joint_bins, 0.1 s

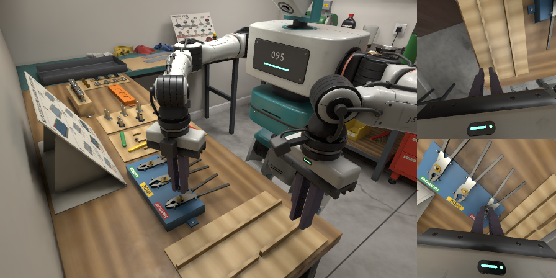R joints 91 -9 -89 47 91 -92 -158, 534 66 73, -1 0 -100, -55 83 1, 13. L joints 97 69 -88 114 96 -97 -143, 402 328 113, 0 0 -100, -13 -99 0, 15. Torso joints 355. Base. Camera 763 508 521, -50 -69 -53, -81 58 1

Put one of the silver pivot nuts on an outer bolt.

128 127 128 126 128 128 127 1 128 128 128 128 128 128 128 30 128 128 128 128
